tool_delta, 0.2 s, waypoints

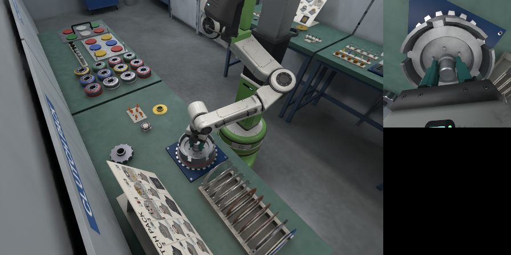R 31 791 574, 0 100 -1, 91 0 -41, 41. Base. Camera 1721, 1 75 66, 100 -1 0

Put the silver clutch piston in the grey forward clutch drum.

R500500504500500500490 B500500500
